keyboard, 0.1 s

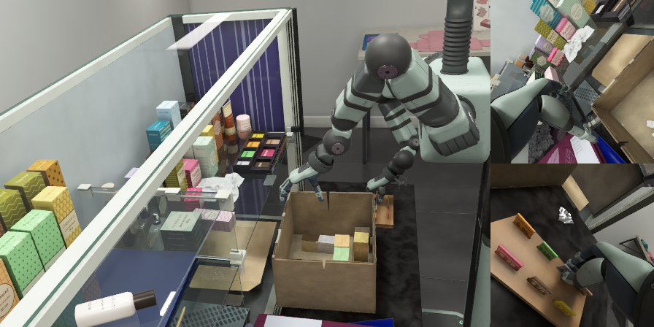R 381 1062 1602, 1 100 1, -97 0 25, 1, tips 12 30 105, 18 44 105, 3 44 105, -10 42 102. L 76 725 1147, -1 100 0, 97 1 -24, 81, tips 13 10 103, 18 -89 104, 3 -89 105, -11 -90 102. Base. Camera 1093, -5 46 88, 99 11 0

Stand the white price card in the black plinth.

R> x1 middle 0 -1 0
